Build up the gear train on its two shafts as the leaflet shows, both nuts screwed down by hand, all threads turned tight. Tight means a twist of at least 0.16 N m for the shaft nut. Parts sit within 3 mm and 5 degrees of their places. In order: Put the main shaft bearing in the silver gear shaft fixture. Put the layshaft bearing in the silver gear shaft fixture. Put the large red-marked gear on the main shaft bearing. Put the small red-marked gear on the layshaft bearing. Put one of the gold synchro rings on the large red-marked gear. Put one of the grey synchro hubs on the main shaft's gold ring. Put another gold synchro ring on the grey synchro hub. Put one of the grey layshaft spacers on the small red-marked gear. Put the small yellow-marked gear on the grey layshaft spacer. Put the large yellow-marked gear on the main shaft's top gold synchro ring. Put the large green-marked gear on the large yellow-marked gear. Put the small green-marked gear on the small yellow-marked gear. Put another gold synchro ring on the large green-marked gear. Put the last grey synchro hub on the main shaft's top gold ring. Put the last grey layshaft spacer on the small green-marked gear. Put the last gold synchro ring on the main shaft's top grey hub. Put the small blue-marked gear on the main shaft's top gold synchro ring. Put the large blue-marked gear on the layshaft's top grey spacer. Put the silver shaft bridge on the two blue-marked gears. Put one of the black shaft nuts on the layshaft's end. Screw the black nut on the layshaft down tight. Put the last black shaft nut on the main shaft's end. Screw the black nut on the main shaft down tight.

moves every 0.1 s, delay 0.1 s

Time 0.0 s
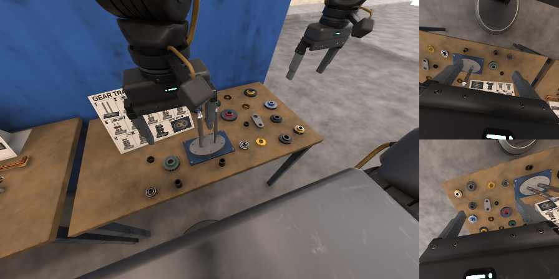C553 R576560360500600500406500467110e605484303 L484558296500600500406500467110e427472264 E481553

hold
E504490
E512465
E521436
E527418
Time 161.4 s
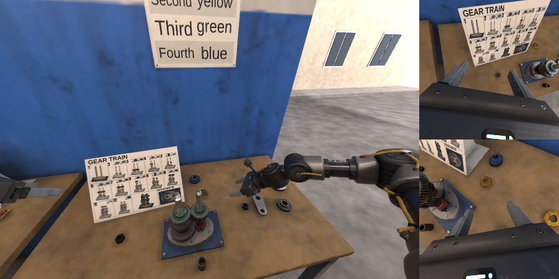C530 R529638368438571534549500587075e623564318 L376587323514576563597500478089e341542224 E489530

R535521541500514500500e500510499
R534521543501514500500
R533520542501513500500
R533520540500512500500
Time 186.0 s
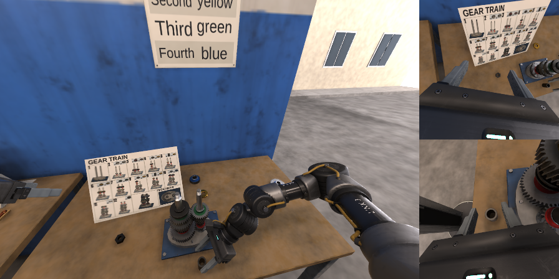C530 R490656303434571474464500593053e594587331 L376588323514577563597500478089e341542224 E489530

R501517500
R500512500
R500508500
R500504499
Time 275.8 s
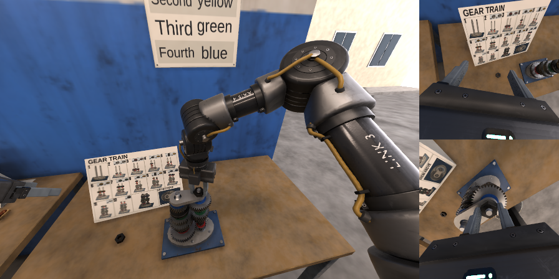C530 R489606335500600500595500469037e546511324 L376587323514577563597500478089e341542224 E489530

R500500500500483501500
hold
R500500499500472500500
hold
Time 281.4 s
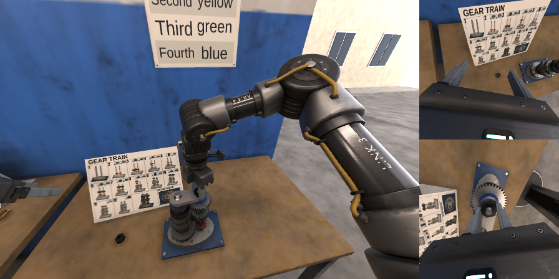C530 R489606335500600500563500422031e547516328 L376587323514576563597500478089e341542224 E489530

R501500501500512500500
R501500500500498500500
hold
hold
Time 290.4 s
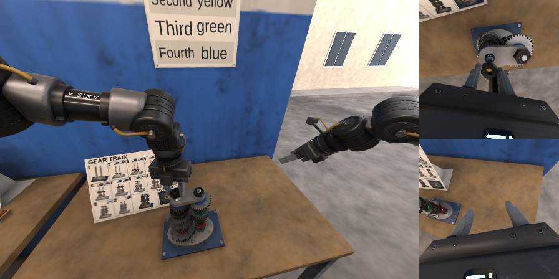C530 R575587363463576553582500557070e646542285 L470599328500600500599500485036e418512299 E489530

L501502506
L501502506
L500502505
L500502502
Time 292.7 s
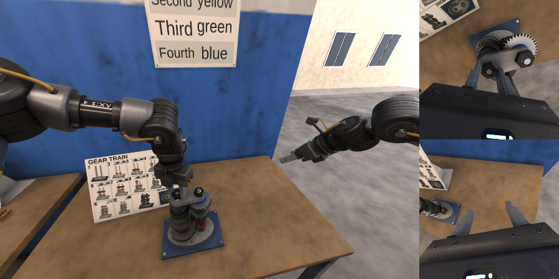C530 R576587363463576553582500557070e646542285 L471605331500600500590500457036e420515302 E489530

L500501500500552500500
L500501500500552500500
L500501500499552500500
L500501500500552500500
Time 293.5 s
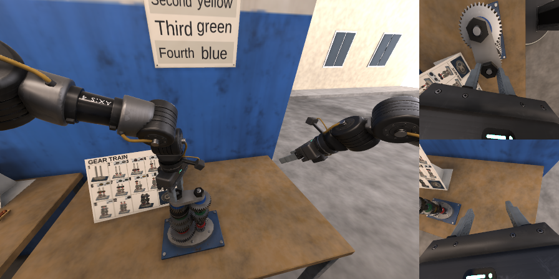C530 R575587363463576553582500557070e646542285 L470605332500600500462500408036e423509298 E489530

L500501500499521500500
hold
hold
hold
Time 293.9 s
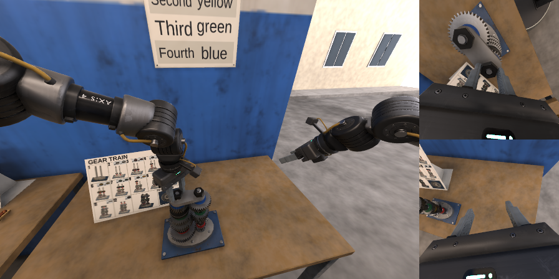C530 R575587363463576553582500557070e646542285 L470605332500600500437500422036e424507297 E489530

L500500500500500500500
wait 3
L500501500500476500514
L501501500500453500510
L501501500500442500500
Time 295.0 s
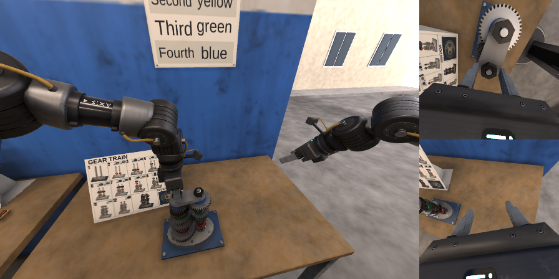C530 R575587363463576553582500557070e646542285 L470605331500600499537499407046e421513300 E489530

L500500501500442500500
L500500501500443500500
L500500500500442500500
L501500500500443500500e501501501
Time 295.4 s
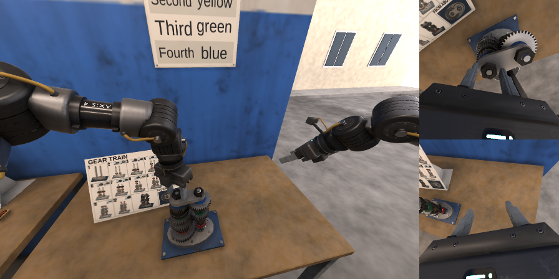C530 R575587363463576553582500557070e646542285 L471605331500600500594500465046e419517302 E489530

L501500500500442500500
L501499499500443500500e501500500
L500500499500442500500e501498499
L499500500500442500500
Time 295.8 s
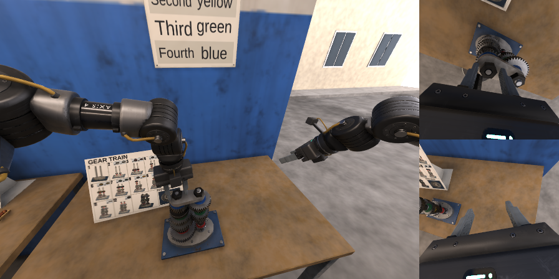C530 R575587363463576553582500557070e646542285 L471605331500600500589500546046e418518303 E489530

L499500500500442500500e501498499
L500501500499442500500e502498499
L501500500500443500500
L501500500500442500500e501500500
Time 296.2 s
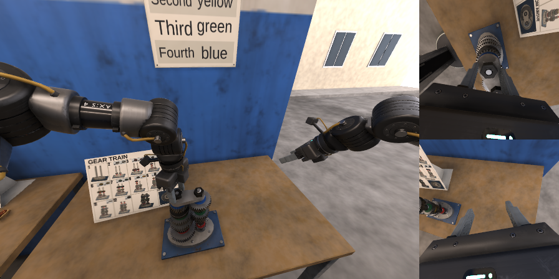C530 R575587363463576553582500557070e646542285 L471605332500600500525500597046e419517302 E489530

L500500500500442500500
L500500500500443500500e501499500
L500501500500450500467e501497499
L500500499500489500500
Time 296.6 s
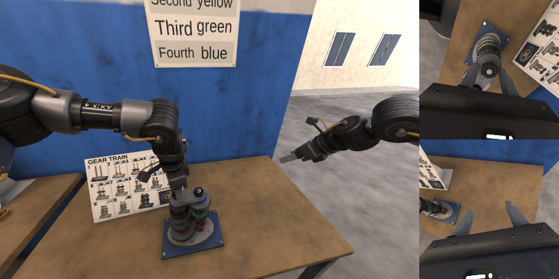C530 R575587363463576553582500557070e646542285 L471605332500600500445500584046e419518303 E489530

L500500499500532500500
L500500499500554500500e503490495
L500500499500558500500
L499500500500558500500
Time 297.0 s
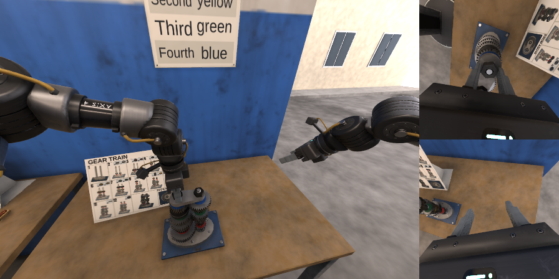C530 R575587363463576553582500557070e646542285 L471605332500600501484499599035e420515302 E489530

L499500500499558500500e505489494
L499500500500558500500
L499500501500558500500
L499500501500558501500e509489494
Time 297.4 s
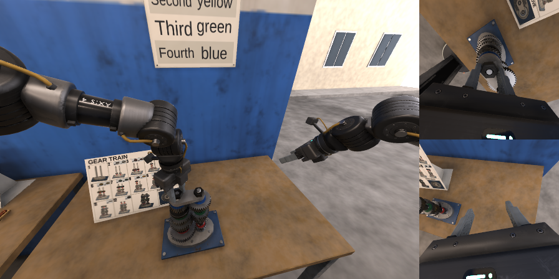C530 R575587363463576553582500557070e646542285 L471605331501600500563500578035e422511299 E489530

L500500502501558500500
L500500502501558500500e510488493
L500500502501557500500
L501500502501557500500
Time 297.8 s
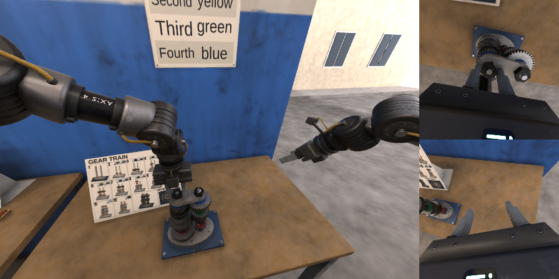C530 R575587363463576553582500557070e646542285 L471605331500600499600500505035e425507297 E489530

L501500502501558500500
L501500502500558500500e511489493
L502499502500558500500e507494496
L502499502501558499500
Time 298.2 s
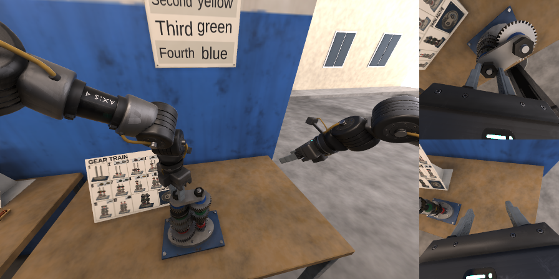C530 R576587363463576553582500557070e646542285 L470606331499600499571500429035e429503295 E489530

L503499502500558499500e499500500
L503499502500557499500
L503500501500558499500e499501501
L503500501500558499500
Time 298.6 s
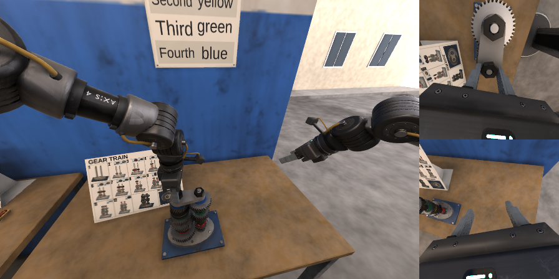C530 R576587363463576553582500557070e646542285 L470606331499600500495500400035e431502294 E489530

L503500501500554499500e497502502
L503500500500534500500
L503500500500514499500
hold
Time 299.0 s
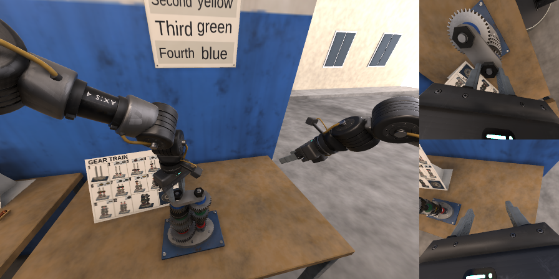C530 R576588363463576553582500557070e646542285 L470606332499600500438500422035e430502294 E489530

hold
L501500500500500500500
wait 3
L500500500500500500500
hold
hold
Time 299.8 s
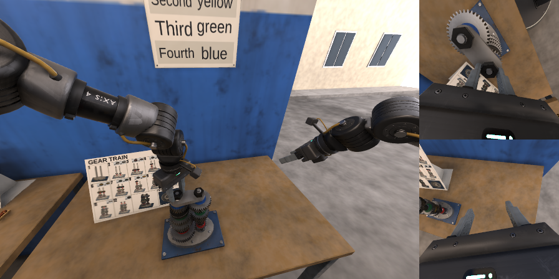C530 R575588363463576553582500557070e646542285 L470606332499600500437500422035e430502294 E489530

hold
L500500500500496500514
L501500499500476500511
L502499499500455500500
L502499500500444500500
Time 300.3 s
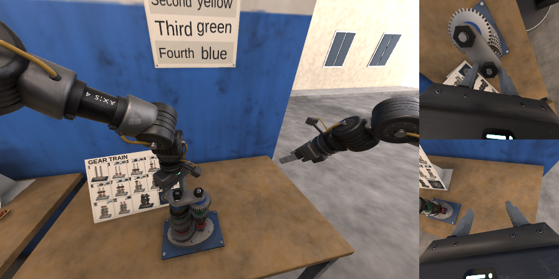C530 R575588363463576553582500557070e646542285 L470606332499600500448500415049e429503295 E489530

L500500500500442500500
L500501500500442500500e492509506
L500500500500443500500
L501500499500443500500
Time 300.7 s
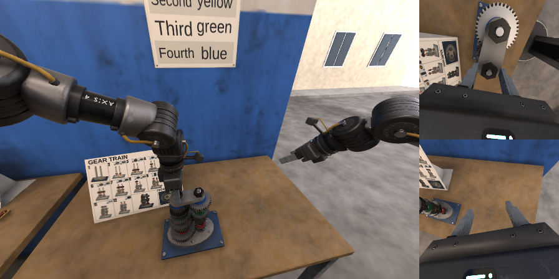C530 R575588363463576553582500557070e646542285 L471606331500600499528500404046e425507297 E489530

L500500499500442500500
L500500500501443500500
L499501500500443500500e495509504
L500501499500443500500
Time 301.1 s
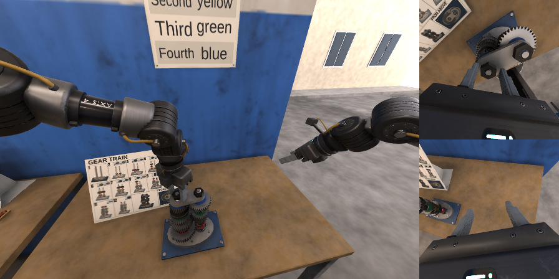C530 R575588363463576553582500557070e646542285 L471606331500600500590500456046e421512300 E489530

L500500500500442500500
L500500500500442500500
L499500500499443500500
L499500501500443500500e498508504
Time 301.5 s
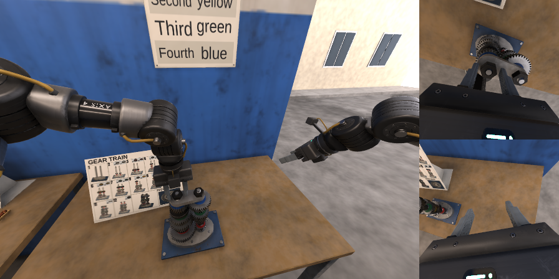C530 R575587363463576553582500557070e646542285 L471606331501600500593499538046e419516302 E489530

L500500501500442500500e501501501
L500500500500443500500e502498500
L500499499500442500500
L500500500500442500500e501500500
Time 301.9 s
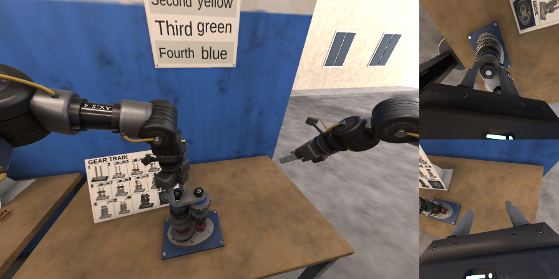C530 R575588363463576553582500557070e646542285 L471606332501600500535499594046e418518303 E489530

L500500500499443500500
L500500500499442500500e503497499
L500500500500450500467e502495498
L500500500500490500500
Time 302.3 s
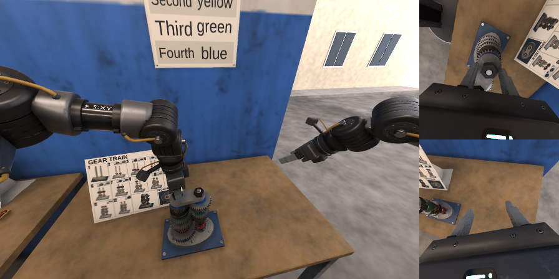C530 R575588363463576553582500557070e646542285 L471606332500600500453500588046e419518303 E489530

L500500499500532500500
L500500500500553500500e504490495
L500500500500558500500
L500500500500558500500
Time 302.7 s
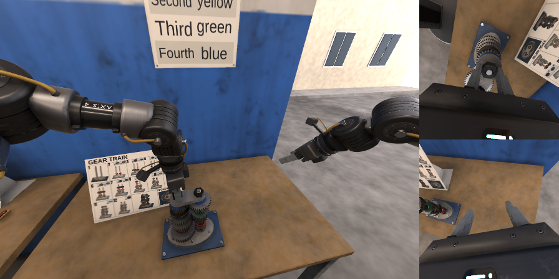C530 R575588363463576553582500557070e646542285 L471606331500600500474500597032e420515302 E489530

L500500500500557500500e506489494
L500500500500557500500
L500500500500558500500
L500500500500558500500e507489494
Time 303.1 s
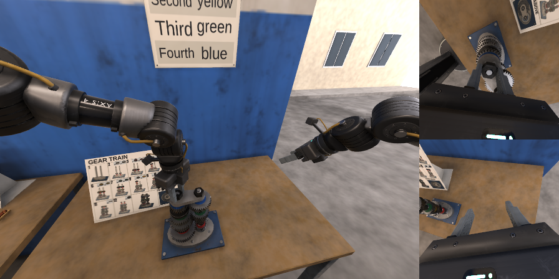C530 R575587363463576553582500557070e646542285 L471606331500600500554500584031e422511299 E489530

L500500500500558500500
L501500501500557500500
L501500501500557500500e510489494
L501500501500558500500
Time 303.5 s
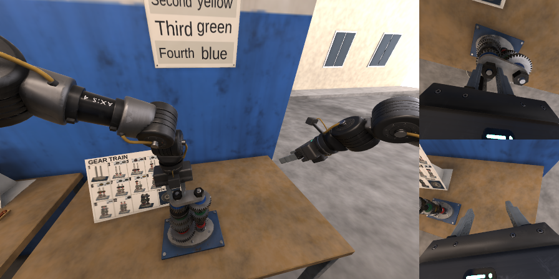C530 R575588363463576553582500557070e646542285 L471606331500600500599500516031e425507297 E489530

L501500501500559500500
L501500501500558500500
L501500501500558500500e505497497
L502500500500558500500
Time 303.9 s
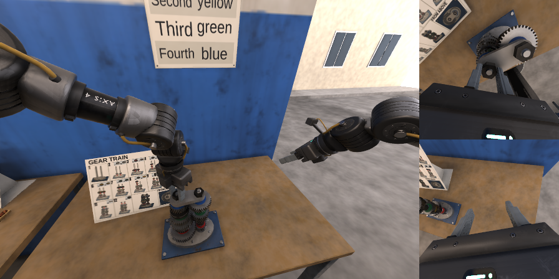C530 R575588363463576553582500557070e646542285 L471606331500600500578500437031e429503295 E489530

L502500500500558500500e502499499
L502500500500558500500
L502500500500557500500e500501501
L502500500500557500500e499502502
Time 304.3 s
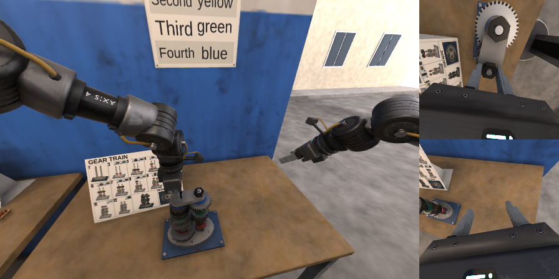C530 R576587363463576553582500557070e646542285 L471606331500600500505500400031e430502294 E489530

L502500500500558500500e498503502
L502500500500558500500
L502500500500554500500
L502500500500535500500
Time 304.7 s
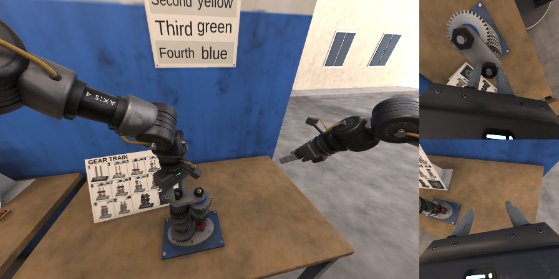C530 R576588363463577553582500557070e646542285 L471606332500600500430500429031e430502294 E489530

L502500500500514500500
hold
hold
hold
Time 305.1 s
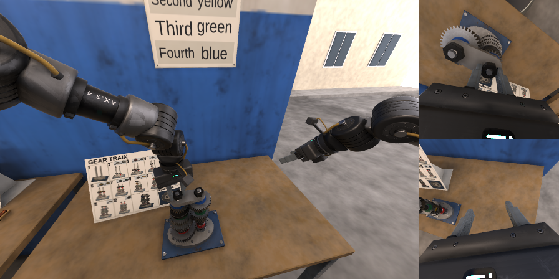C530 R576587363463576553582500557070e646542285 L471606332500600500411500455031e432501293 E489530

L502499500500476500515
L501499500500453500500
L501499500500442500500
L500500499500441500500
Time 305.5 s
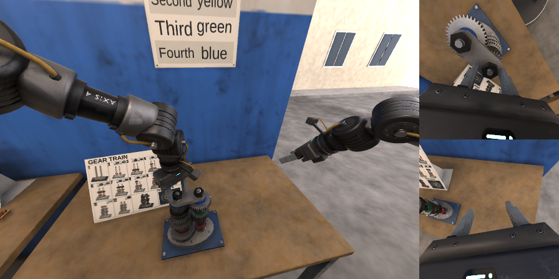C530 R575588363463576553582500557070e646542285 L471606332500600500437500422046e430502294 E489530

L500500500500442500500
L500500500500442500500e493508506
L500500500500442500500
L500500500500442500500
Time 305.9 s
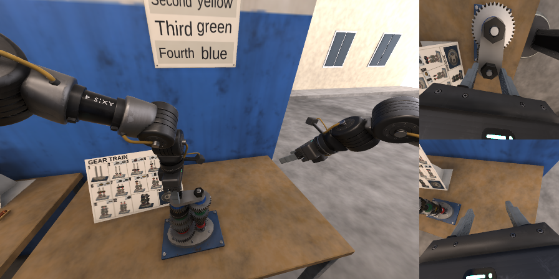C530 R575588363463576553582500557070e646542285 L471606331500600500517500401046e426507297 E489530

L500501500500443500500
L500500500500442500500
L500500500500443500500e495509504
L500500499500442500500
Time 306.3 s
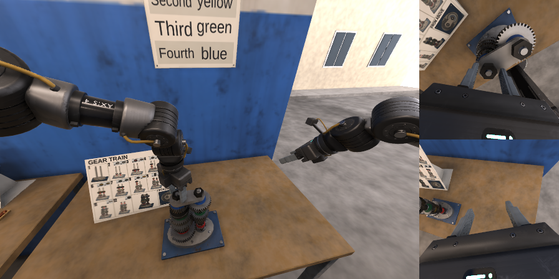C530 R575588363463576553582500557070e646542285 L471606331500600500584500447046e422511300 E489530

L500500499500442500500
L500500500500442500500
L500500500499443500500
L500501500499442500500e498508504
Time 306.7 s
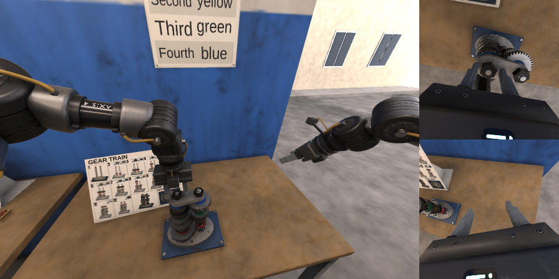C530 R575587363463576553582500557070e646542285 L471606331500600500596500527046e419516302 E489530

L500500500500442500500
L500500500500443501500e501501501
L499500500500442501500e501500500
L500500500500443500500e500501501
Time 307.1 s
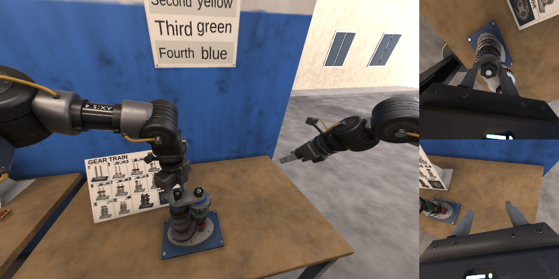C530 R575588363463576553582500557070e646542285 L471606332500600500544500590046e418518303 E489530

L500500500500443500500e499500500
L499500500500443500500e500500500
L500501500500443500500e501498499
L500500500500450500467e501498499
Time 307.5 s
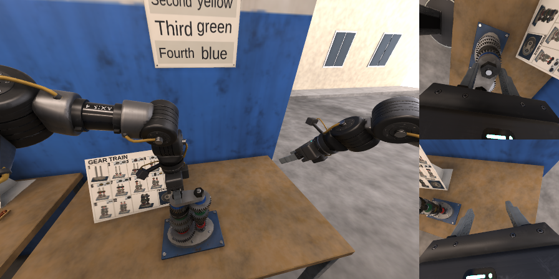C530 R575588363463576553582500557070e646542285 L471606332500600500463500593046e419518303 E489530

L500500499500489500500
L500500499500531500500
L500500499500553500500e504490495
L500500499500557500500
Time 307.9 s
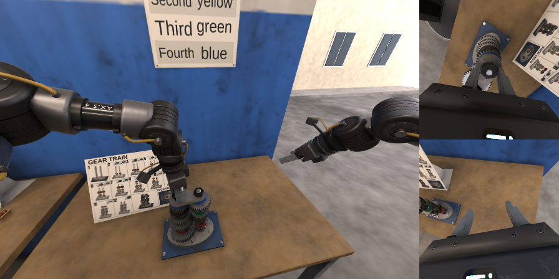C530 R575588363463576553582500557070e646542285 L471606331500600500464500593036e419517302 E489530

L500500499500558500500
L500500500500558500500e505488494
L499500500500557500500
L499500500500557500500
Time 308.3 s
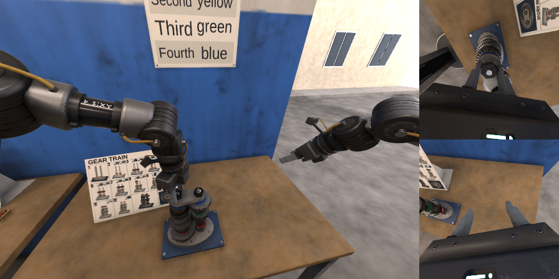C530 R575587363463576553582500557070e646542285 L471606331500600500545500589036e421513300 E489530

L499500501500558500500e507489494
L500499501500558500500
L500499501500558500500
L500499502500558500500
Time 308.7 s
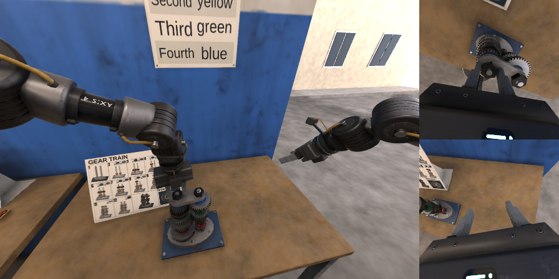C530 R575587363463576553582500557070e646542285 L471606331500600500597500526036e424508298 E489530

L501499502500558500500e511489493
L501500502500558500500
L501500502501557500500
L501500501501557500500
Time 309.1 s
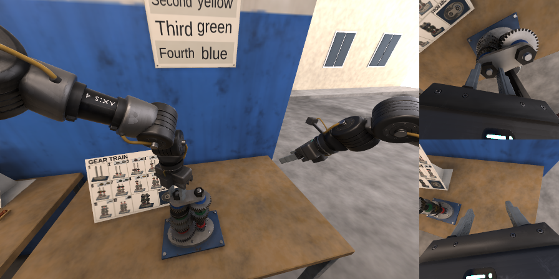C530 R575587363463576553582500557070e646542285 L471606331500600499583500445036e428504296 E489530

L502499501500557500500e505496498
L502499501500558500500e501500501
L502500501500557499500
L502500501500558499500e500500500
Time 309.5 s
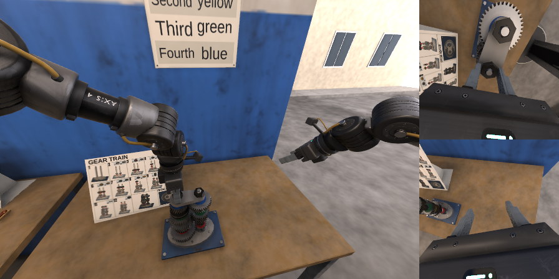C530 R576588363463576553582500557070e646542285 L470606331499600500516500401036e430503294 E489530

L502500501500558500500e499501500
L502500500500558499500e498502501
L502500500500558499500e500500500
L502500500500554500500
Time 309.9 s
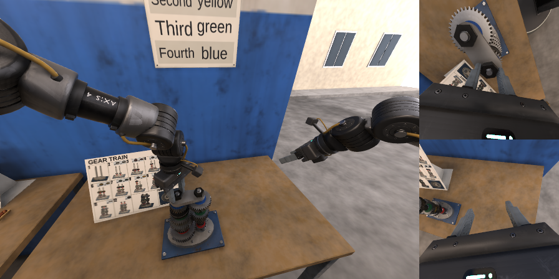C530 R576588363463576553582500557070e646542285 L470606332499600500437500422036e430502294 E489530

L502500500500535500500
hold
hold
hold
